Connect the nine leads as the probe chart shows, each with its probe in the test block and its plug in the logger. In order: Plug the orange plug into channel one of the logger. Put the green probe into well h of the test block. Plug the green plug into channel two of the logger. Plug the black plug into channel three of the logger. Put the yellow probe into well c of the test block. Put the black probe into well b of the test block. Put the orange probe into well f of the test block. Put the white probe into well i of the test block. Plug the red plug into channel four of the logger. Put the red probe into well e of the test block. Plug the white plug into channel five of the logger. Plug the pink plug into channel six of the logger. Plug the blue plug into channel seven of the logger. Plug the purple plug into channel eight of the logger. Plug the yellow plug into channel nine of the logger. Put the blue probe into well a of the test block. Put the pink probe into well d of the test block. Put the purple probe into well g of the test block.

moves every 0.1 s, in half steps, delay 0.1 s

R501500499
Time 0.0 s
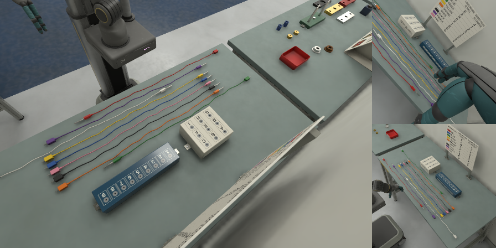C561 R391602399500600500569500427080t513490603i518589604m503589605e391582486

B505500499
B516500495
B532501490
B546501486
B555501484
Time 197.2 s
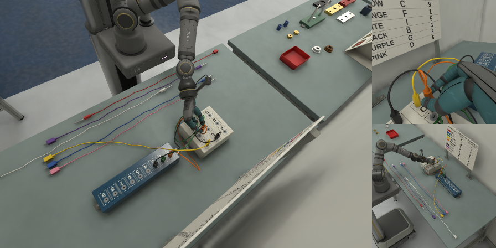C561 R531649334565562456446497416002t513529604i513550605m506538553e508590448

hold
hold
hold
hold
R497504497t500509497i501492497
R496510498i501491497
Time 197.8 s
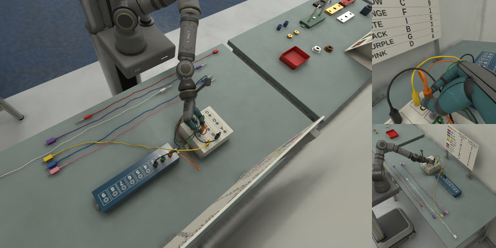C561 R530650334565562456446497416002t513529604i513550605m506538553e508590448

R496518498
R496524498m500500499
R499528499
R500528500
R500524500t500510497i501490497
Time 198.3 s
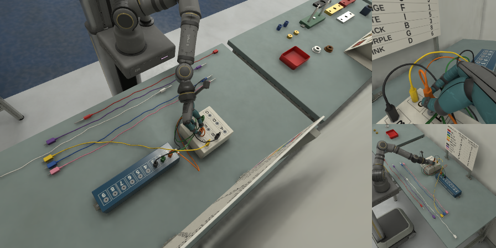C561 R530654334565562456446497416002t513529604i513550605m506538552e510594448

Rt501512496i502488496
Rt500514495i502486495
Rt501516494i503484493
Rt501517494i503483493
Rt501517493i503483492
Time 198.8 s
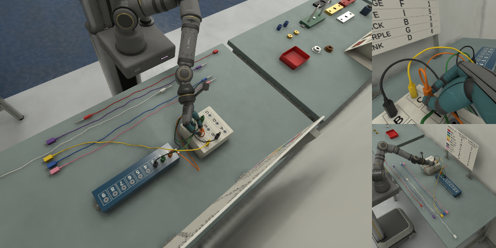C561 R530656334565562456446497416000t514533603i514546604m506538552e511596448

hold
Rt501512495i501487494
Rt501510496i500489495
Rt501508497i500491496
Rt501506498i500493497
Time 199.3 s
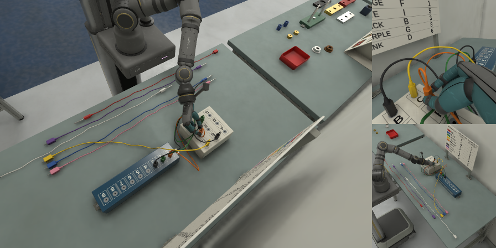C561 R530656334565562456446497416000t513533603i514547604m506538552e511596448

hold
hold
hold
hold
hold
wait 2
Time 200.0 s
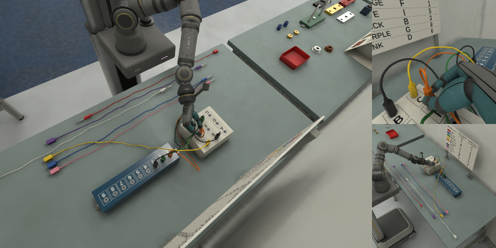C561 R530656334565562456446497416000t513532603i514547604m506538552e511596448

hold
hold
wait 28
R499506499t501508497i501492497
R497514500t501509497i501491497
R497520500
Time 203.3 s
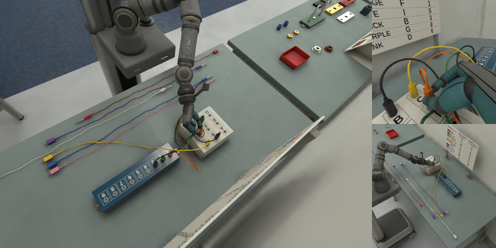C561 R530657334565562456446497416000t514532603i514547604m506538552e511596448

R499524501t501510496i502489496
R500524500t501513495i503487494
R499520499t501515494i503484493
R500516497500500500500t501517493i502482492
Rt501520491i502480490
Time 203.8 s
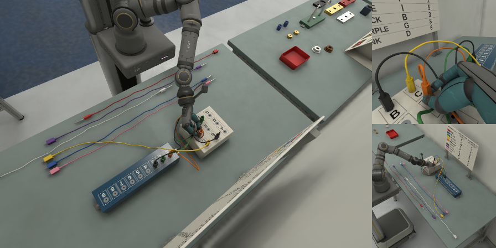C561 R530660334565561456446497416000t514533603i515546605m506538552e512600448

Rt502522489i504478488
hold
Ri504478488
hold
R500500500
R501496501
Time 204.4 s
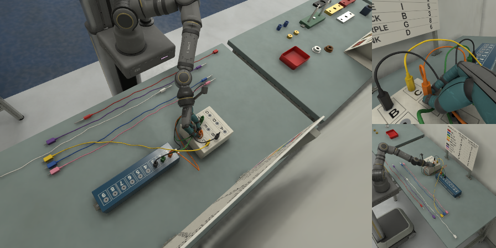C561 R530661334565561455446496416000t514534603i514546604m506538552e512601448

R503494500t501519491i504480490m500500501
Rt500507497i501492496m500498503
Rt500493501i500506500m500498506
Rt500487502i499511501m499499508
Rt500486501i499512501
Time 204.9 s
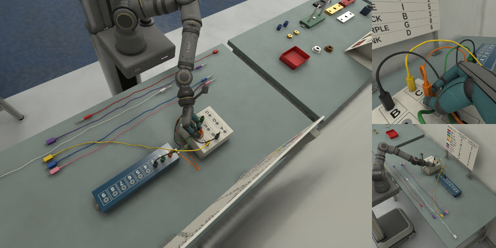C561 R530660334565562456446497416002t513528604i513551605m506536558e512600448

Rt500489501i499510501m500501503
Rt500493500i499507500m500500502
Rm500500501
R496496501
R493490504i500501500
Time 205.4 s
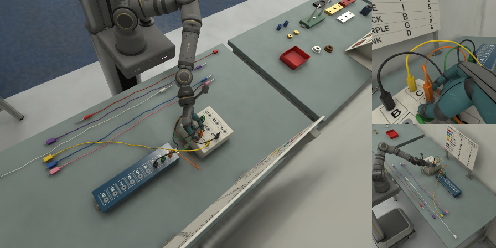C561 R530660334565562456446497416019t512517604i512562605m505536562e512599448

R487480507t501500500i500499500
R478470509t500502500
R476464512t500503500i500498500
R477466513t500503500i500497500
R483474511
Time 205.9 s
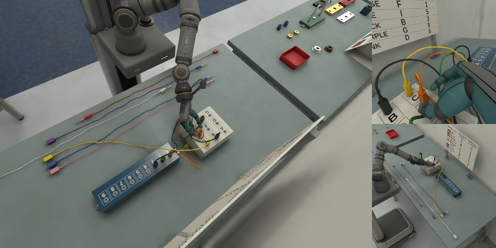C561 R527655337565562456446496416016t513520604i513560605m505536562e510594450

hold
hold
R499498499
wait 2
R509508492
R519516482
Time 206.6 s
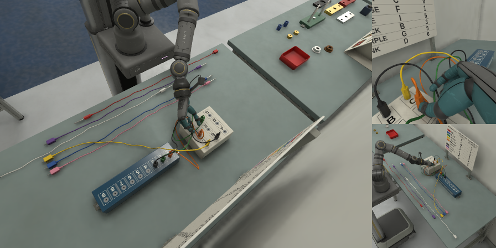C561 R526653337565562456446497416014t513521604i513558605m505536562e509592451

R526522478t500504499i501496499
R525522480t500501500i500499500
R517514486t500504499i500496499
R507508493t500508498i501492498m500500498
Rt500501500i500499500m500501500
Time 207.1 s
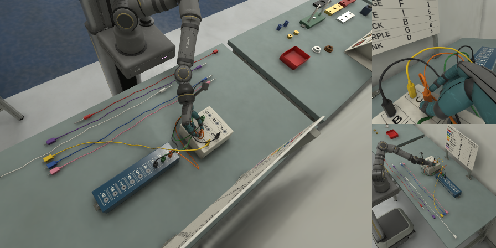C561 R530656334565562456446497416009t513524604i513555605m505536562e511596447

Rt500496501i500504501
hold
Rm500500501
Rt500505500i500497500
hold
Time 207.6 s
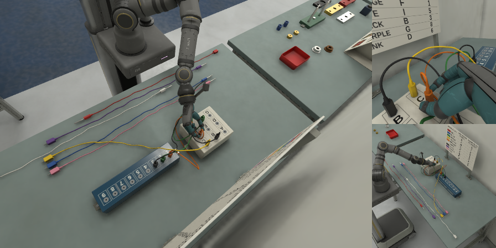C561 R530657334565562456446497416012t513522604i513557605m505537562e511596447

hold
Rt500504500i500496500
Rt500503500
Rt500504500i500496500
Rt500498500i500498500
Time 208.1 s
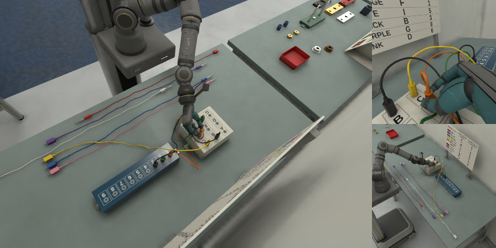C561 R530657334565562456446497416003t513528604i513552605m505537562e511596447

Rt501511496i502489496m500500499
Rt502523490i504478490m500500497
Rt504532484i506471484
Rt504530485m500500497
Rm500500497
hold
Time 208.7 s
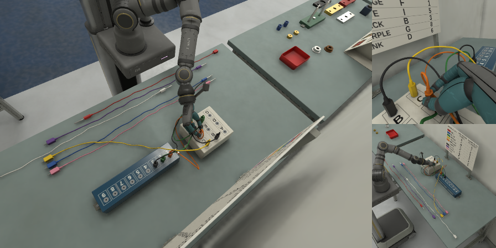C561 R530657334565562456446497416000t513530604i513549605m505537558e511596447

Rm500500497
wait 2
Rt504530485m500500498
R499502499
R497508497
R499514496m500501498
R500518497
R500518497
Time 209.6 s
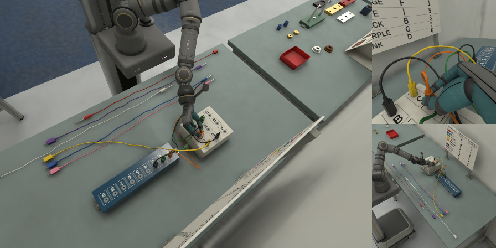C561 R530657334565561456446496416001t514530604i513549605m505538553e511597447

hold
hold
hold
R500502497
R500498497t502529486i506472485e500500503
Rt501521491i504480491m500500502
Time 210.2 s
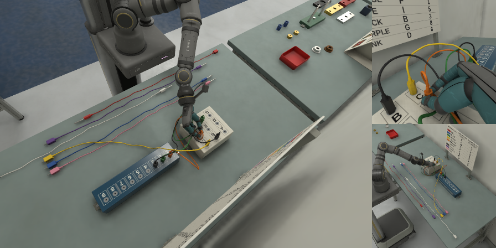C561 R530658334565561456446496416001t514530604i513549605m505538553e511598447

Rt499505498i501495498m500499506
Rt499493500i500506500
Rt499491500i500508500
Rt499491500i499508501m500500502
Rt499496500i499504501m500500502
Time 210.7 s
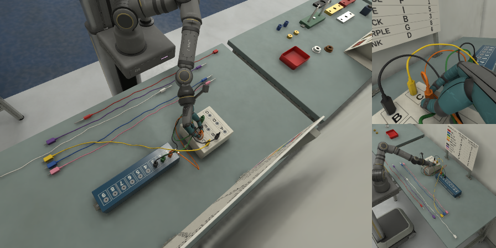C561 R530658334565562456446497416010t513523604i513555605m505537559e511598447

R500498500t500499500
Ri500499500m500500502
R494490503
R488482505
R480470511m500500501
R475460515
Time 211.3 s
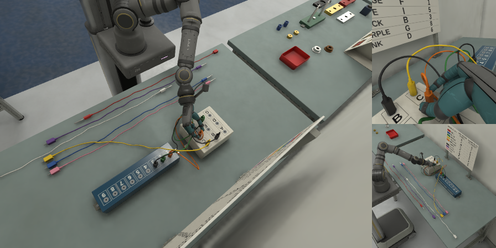C561 R530657334565562456446497416013t513521604i513557605m506537561e511595448

R472452517
R472450517
R477456516
R481466512
R488478508
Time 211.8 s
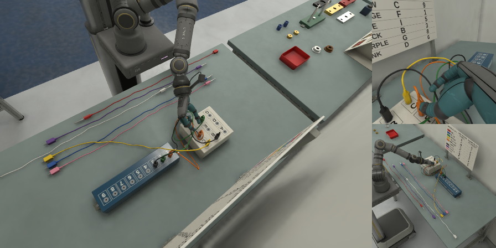C561 R525648338565561456446497416013t513521604i513557605m506537562e506586452

hold
hold
hold
hold
R495500513504506502500t500497500i500503500
R492500527507512504500
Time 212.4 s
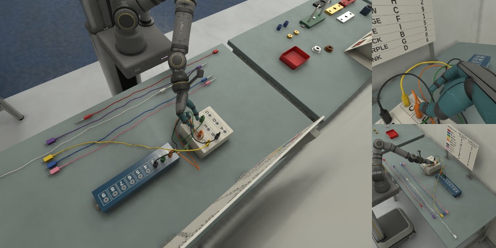C561 R524646339565562456446497416013t513521604i513557605m506537562e504584453

R491502549512520508500t500492500i500508500
R491504563515528510500t500498500i500502500
R489514570517532512500t500494500i500506500
R488526569518534513500t500498500i500502500
R489544562516530515500t500493500i500507500e489492521
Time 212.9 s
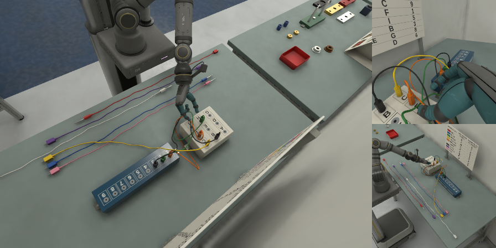C561 R521647350554569452433500426024t512514604i513564606m506537562e498578461

R493560551515528513500t500498500i500502500
R495576532511520509500t500494500i500506500
R495582513508514506500t500490500i500510500
R500572497t500490500i500510500
R503556489
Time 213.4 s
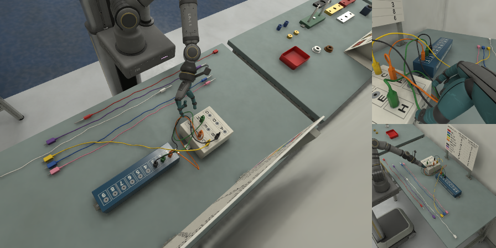C561 R520660358541576450422501437038t512505604i513575606m506537562e503583461

R505534490
R503516494500500500500
R500506497
hold
hold
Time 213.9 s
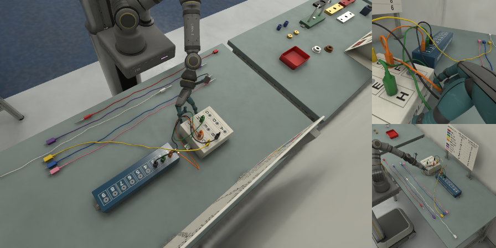C561 R520666357540577450422501438045t512500604i513578606m506537562e505587460

hold
R492502494t500502500
R482506487t500506501i500496501
R470508476t500503500i500499500
R461508470t500507500i500494499
R455508466t500508500i500492499
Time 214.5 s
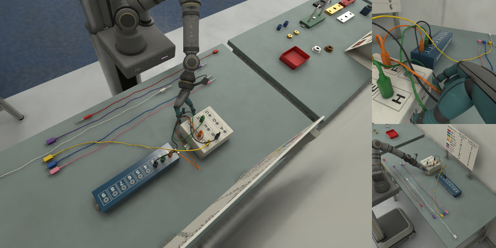C561 R518667354540577450422501438039t512504605i513576606m506537562e506588458

R453506464t500505500i500490500
R452506463t500508500i500495500
R450506461t500508500i500495500
R452508463t501503500i500495500
R452510463t501503500i500495500
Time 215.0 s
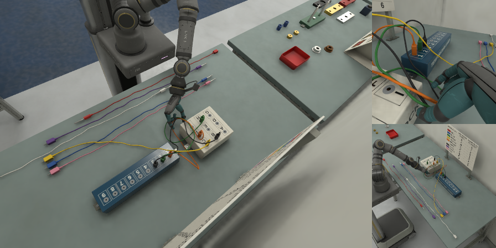C561 R508669347540577450422501438023t512515605i513565605m506537562e507589451

R453514464t500499500i500499500
R455516466t500505499i500496499
R453518464t500502500i500497500
R453518467t500502500i500498500
R459514470t500503500i500497500
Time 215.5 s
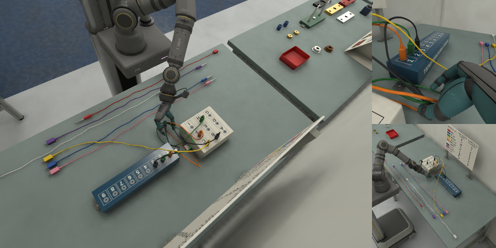C561 R499672340540577450422501438018t513518604i513560605m506537562e509592443

R468512478t500502500i500498500
R479508487t500502500i500498500
Rt500506499i500494499m500500499
Rt500501500i500499500m500500501
R499500499i500501500
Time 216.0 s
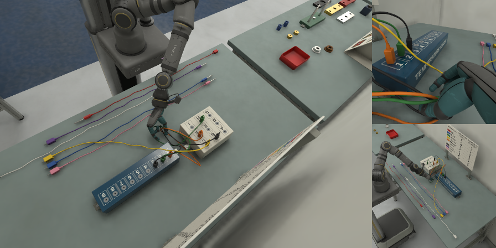C561 R494674337540577450422501438011t513522604i513555605m506537561e509594440

hold
hold
Ri500501500
R500498500t500497500i500504500
R497490506t500494500i500506500
R494478511501502501500t500497500i500503500
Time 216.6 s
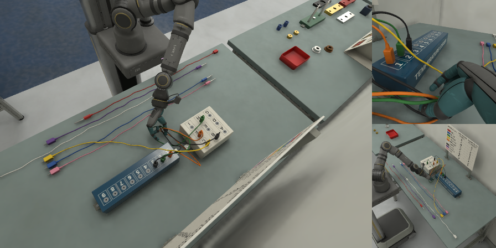C561 R494674337540577450422501438018t513518604i513561605m506537563e509593440

R491464522506508503500t500494500i500505500
R489452529512514508500t500497500i500503500
R489444535518520511500t500495500i500504500e436404510
R490442536521522513500t500498500
R492448532518522513500t500498500i500502500e431422502
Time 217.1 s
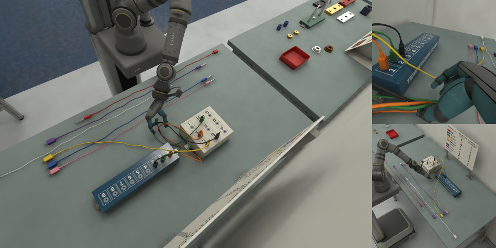C561 R492665343532582453416501445026t513512604i513566605m506537563e500579443

R493458525515518510500
R495474515t500499500i500501500
hold
hold
hold
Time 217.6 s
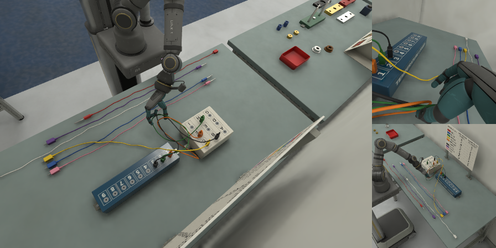C561 R490659347524587457412501452028t512511604i513567605m506537563e493572443

hold
R500510497
R500520497
R502536496501500501500
R504546496
R506554495504500502500
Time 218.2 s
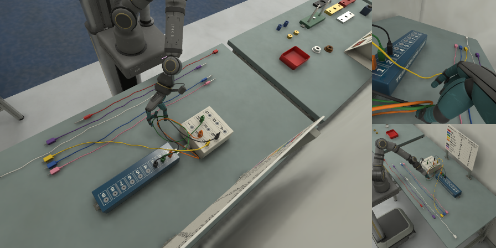C561 R491664346524587457412500452028t512511604i513567605m506537563e496575441

R507556496t500498500i500502500
R509554497504500502500
R508552503504500502500t500498500i500502500
R512542513t500493500i500507500
R519532526t500498500i500502500
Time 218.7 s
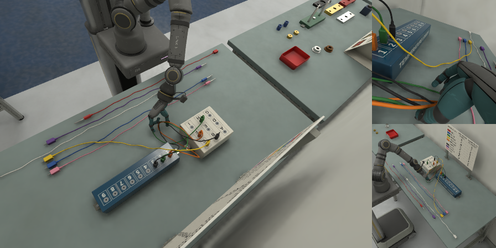C561 R493675346522588459412500453033t512508605i513571605m506537563e502582438

R527516535t500494500i500506500
R531508539t501498500i500502500
R527500535t501493500i500507500
R523498528t500489500i500509500
Ri500509500
